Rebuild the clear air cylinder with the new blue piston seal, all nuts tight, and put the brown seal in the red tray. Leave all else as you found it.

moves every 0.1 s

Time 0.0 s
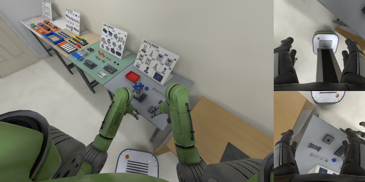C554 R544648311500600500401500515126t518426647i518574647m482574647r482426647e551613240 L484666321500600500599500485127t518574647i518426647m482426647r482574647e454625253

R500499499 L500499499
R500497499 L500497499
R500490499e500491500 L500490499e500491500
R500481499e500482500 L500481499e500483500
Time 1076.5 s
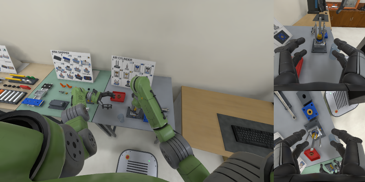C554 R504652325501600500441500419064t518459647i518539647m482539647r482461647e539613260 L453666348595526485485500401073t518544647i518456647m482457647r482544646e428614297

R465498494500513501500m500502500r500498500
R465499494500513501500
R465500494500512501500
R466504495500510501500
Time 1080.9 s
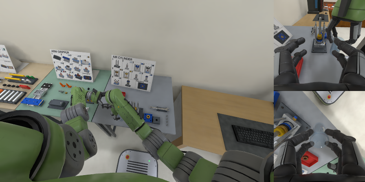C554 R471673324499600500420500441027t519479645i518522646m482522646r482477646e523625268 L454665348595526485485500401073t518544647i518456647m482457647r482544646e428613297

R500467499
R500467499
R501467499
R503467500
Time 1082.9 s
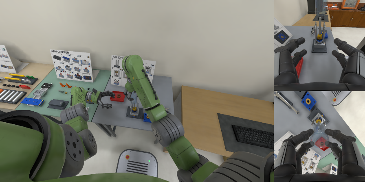C554 R496635340499600500420499441027t519479645i518522646m482522646r482478646e531600276 L453665348595526485485500401073t518544647i518456647m482457647r482544646e428613297

R504520500i501464481m501463481r501537481
R502513499i501464481m501463481r501537481
R501506499i501464481m501463481r501537481
Ri501464481m501463481r501537481
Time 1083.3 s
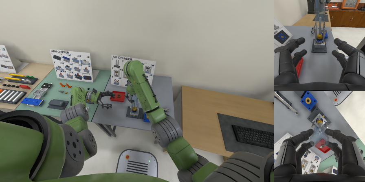C554 R497642341500600500420500441027t519479645i518522646m482522646r482478646e531605276 L453665348595526485485500401073t518544647i518456647m482457647r482544646e428613297

Ri501464481m501463481r501537481
Rt498525489i502464481m502463481r502537481
Ri502464481m502463481r502537481
R501500498i502464481m502463481r502537481
R501503497i502464481m502463481r502537481
R501508498i502464481m502463481r502537481e501501499
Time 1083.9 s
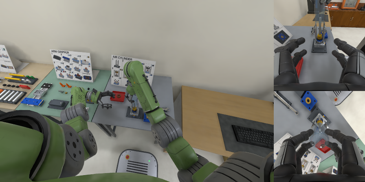C554 R497642340500600500420500441027t519479645i518522646m482522646r482478646e531606276 L453665348595526485485500401073t518544647i518456647m482457647r482544646e428613297

R501513498i502464481m502463481r502537481e501502498
R501518498i502464481m502463481r502537481e501506498
R501522498i502464481m502463481r502537481
R501522499i502464481m502463481r502537481
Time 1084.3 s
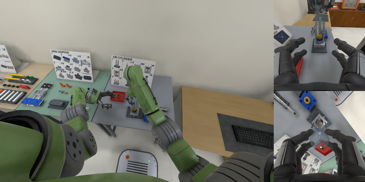C554 R497650340500600500420500441027t519479645i518522646m482522646r482478646e532609274 L454665348595526485485500401073t518544647i518456647m482457647r482544646e428613297

R501522498i502464481m502463481r502537481
R501522498i502464481m502463481r502537481
R501521498i502464481m502463481r502537481
R501518499i502464481m502463481r502537481
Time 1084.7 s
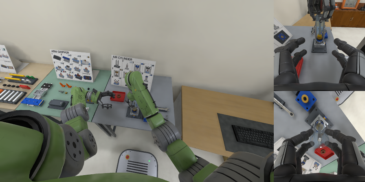C554 R497659340500600500420500441027t519479645i518522646m482522646r482478646e532614273 L453665348595526485485500401073t518544647i518456647m482457647r482544646e428613297

R501514499i502464481m502463481r502537481
R501509499i502464481m502463481r502537481
R501505499i502464481m502463481r502537481
Ri502464481m502463481r502537481
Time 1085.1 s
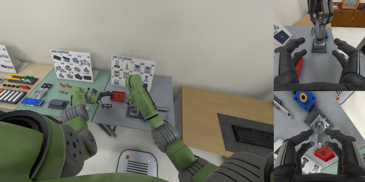C554 R497664340500600500420500441027t519479645i518522646m482522646r482478646e533617273 L453665348595526485485500401073t518544647i518456647m482457647r482544646e428613297

Ri502464482m502463481r502537481
Ri502464482m502463481r502537481
Ri502464482m502463481r502537481
Ri502464482m502463481r502537481
R500500498i502464482m502463481r502537481
R499501498i502464482m502463481r502537481
R500503498i502464482m502463481r502537481
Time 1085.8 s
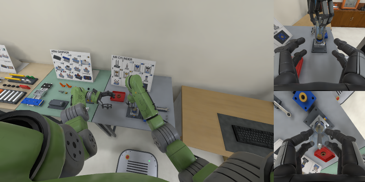C554 R497665340500600500420500441027t519479645i518522646m482522646r482478646e533617273 L453665348595526485485500401073t518544647i518456647m482457647r482544646e428613297

R501504499t499524490i502464482m502463481r502537481
R501505499i502464482m502463481r502537481
R501505499i502464482m502463481r502537481
R501504499i502464482m502463481r502537481
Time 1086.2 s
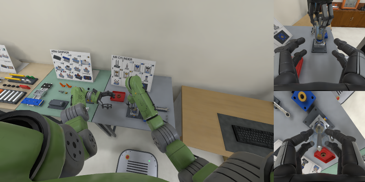C554 R497667340500600500420500441027t519479645i518522646m482522646r482478646e533618273 L453665348595526485485500401073t518544647i518456647m482457647r482544646e428613297

R501503498i502464482m502463481r502537481
R501501498i503464482m502463481r503537481
Ri503464482m503463481r503537481
Ri503464482m503463481r503537481
Ri503464482m503463481r503537481
R501500499i503464482m503463481r503537481
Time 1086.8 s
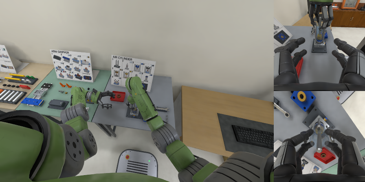C554 R497668340500600500420500441027t519479645i518522646m482522646r482478646e533619272 L453665348595526485485500401073t518544647i518456647m482457647r482544646e428613297

R501501499i503464482m503463481r503537481
R501502500i503464482m503463481r503537481
R500502500i503464481m503463480r503537480
R500502499i503464481m503463480r503537480
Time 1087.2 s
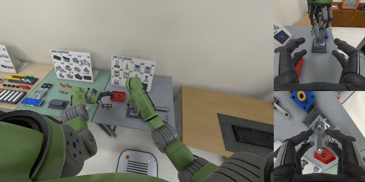C554 R497669340500600500420500441027t519479645i518522646m482522646r482478646e533619273 L453665348595526485485500401073t518544647i518456647m482457647r482544646e428613297

R501503498i503464482m503463481r503537481
R501503498i503464482m503463481r503537481
R501504498i503464482m503463481r503537481
R501504499i503464482m503463481r503537481
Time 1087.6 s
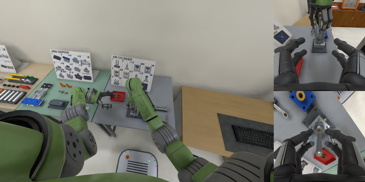C554 R497671340500600500420500441027t519479646i518522646m482522646r482478646e533620272 L453665348595526485485500401073t518544647i518456647m482457647r482544646e428613297

R501504499i503464482m503463481r503537481
R501503499i503464482m503463481r503537481
R501502499i503464482m503463481r503537481
Ri503464482m503463481r503537481
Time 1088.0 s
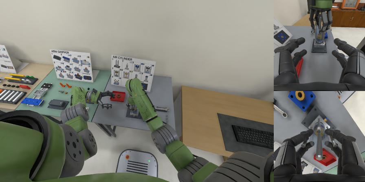C554 R497672340500600500420500441027t519479646i518522646m482522646r482478646e533621272 L453665348595526485485500401073t518544647i518456647m482457647r482544646e428613297

Ri503464482m503463481r503537481
Ri503464482m503463481r503537481
Ri503464482m503463481r503537481
R501500499i503464482m503463481r503537481
R501502498i503464482m503463481r503537481
R501503498t498524490i503464482m503463481r503537481
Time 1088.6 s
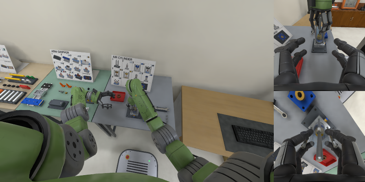C554 R497673340500600500420500441027t519479646i518522646m482522646r482478646e533621272 L454665348595526485485500401073t518544647i518456647m482457647r482544646e428613297

R501503499i503464482m503463481r503537481
R501502499i504464482m503463481r504537481
R501502499i504464482m504463481r504537481
R501503499i504464482m504463481r504537481
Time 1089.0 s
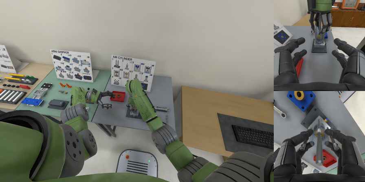C554 R497675340500600500420500441027t519478646i518522646m482522646r482478646e533621272 L453665348595526485485500401073t518544647i518456647m482457647r482544646e428613297

R501503499i504464482m504463481r504537481
R501502499i504464482m504463481r504537481
R501501499i504464482m504463481r504537481
Ri504464482m504463481r504537481
Ri504464482m504463481r504537481
Ri504464482m504463481r504537481
Ri504464482m504463481r504537481
Rt499519493i503472488m503471487r503529487
R501500499t500506498i501490497m501489497r501511497
R501499499t500499500i500500501m500500501r500500501
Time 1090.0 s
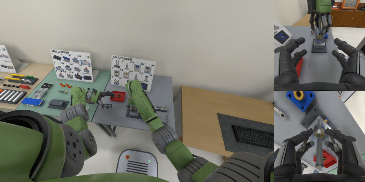C554 R497675340500600500420500441028t519478646i518522646m482522646r482477646e533622272 L454665348595526485485500401073t518544647i518456647m482457647r482544646e428613297

Rt500499500i500501500m500501500r500499500
Rt500498500i500501500m500501500r500499500
Ri500502499m500502499r500498499
Rt499494500i500505500m500505500r500495500
Rt499487500i500513500m500513500r500487500
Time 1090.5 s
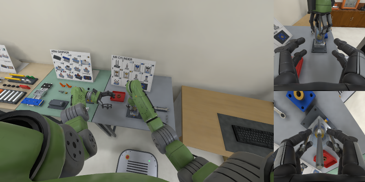C554 R497675340500600500420500441039t519472646i518527646m482527646r482472646e533622272 L454665348595526485485500401073t518544647i518456647m482457647r482544646e428613297

Rt499487500i500513500m500514500
Rt500492500i500509500m500509500
Rr500497500
R500496499
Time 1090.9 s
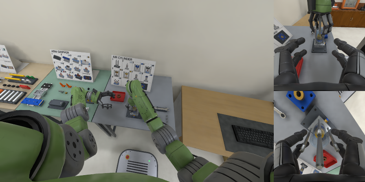C554 R497675340500600500420500441060t518462646i518538646m482538646r482462646e533622272 L453665348595526485485500401073t518544647i518456647m482457647r482544646e428613297

R500491499
R501483499
R501476498
R501469499
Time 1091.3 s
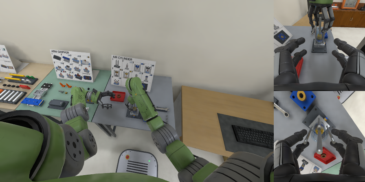C554 R497668340500600500420500441060t518462646i518538646m482538646r482462646e533620272 L453665348595526485485500401073t518544647i518456647m482457647r482544646e428613297

R501466498
R502466499
R502468498499499500500
R506474496499497500500
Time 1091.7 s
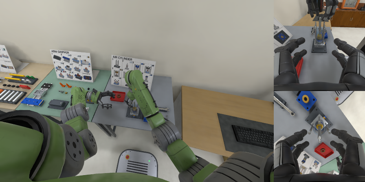C554 R497654340499600500420499440060t518462646i518538646m482538646r482462646e532613274 L453665348595526485485500401073t518544647i518456647m482457647r482544646e428613297

R512483493500493499500
R512491493500493499500
hold
hold
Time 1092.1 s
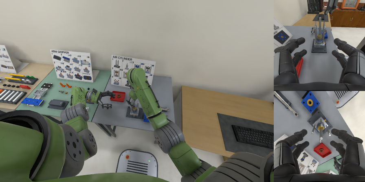C554 R501651338500600500425500434060t518462646i518538646m482538646r482462646e534610272 L453665348595526485485500401073t518544647i518456647m482457647r482544646e428613297

hold
hold
hold
R510500494500494500500t500496500i500504500m500503500r500496500
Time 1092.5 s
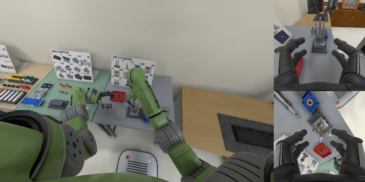C554 R501651338500600500425500434060t518462646i518538646m482538646r482462646e534610272 L453665348595526485485500401073t518544647i518456647m482457647r482544646e428613297

R519500490500489500500t500491500i500509500m500509500r500491500
R524500487500486501500t500489500i500511500m500511500r500488500
R523500487500486500500
R522503488500486500500m500505500r500495500
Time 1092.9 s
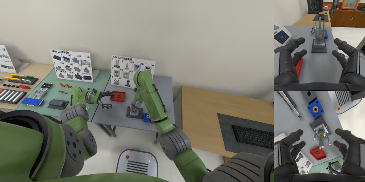C554 R509651334500600500437500422080t518452646i518548646m482548646r482452646e539611266 L453665348595526485485500401073t518544647i518456647m482457647r482544646e428613297

R519506490500486500500
R517511491500486500500
R516515492500486499500e507503489
R515520492499486499500
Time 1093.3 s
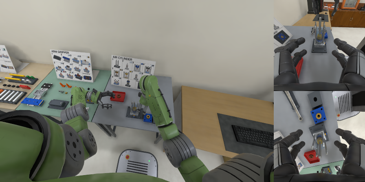C554 R517657330500600500457500410083t518451646i518549646m482550646r482450646e543613260 L453665348595526485485500401073t518544647i518456647m482457647r482544646e428614297

R514521492500486500500
R514521492500487500500
R514521493500487500500
R513522494500487500500
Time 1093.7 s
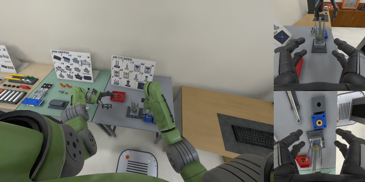C554 R522666328500600499475499403083t518451646i518549646m482550646r482450646e545616256 L453665348595526485485500401073t518544647i518456647m482457647r482544646e428614297

R511524494501489500500
R508526496501493500500
R506529497500496500500
R503532498
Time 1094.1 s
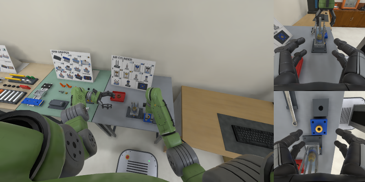C554 R525678327500600499485499401083t518451646i518549646m482550646r482450646e547621253 L453665348595526485485500401073t518544647i518456647m482457647r482544646e428614297

R501534499
R500532499
R501529499
R501522498
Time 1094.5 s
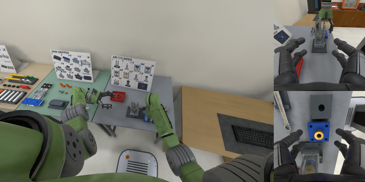C554 R525690327500600499485499401083t518451646i518549646m482550646r482450646e547626253 L453665348595526485485500401073t518544647i518456647m482457647r482544646e428614297

R501514498
R500506499
hold
hold
hold
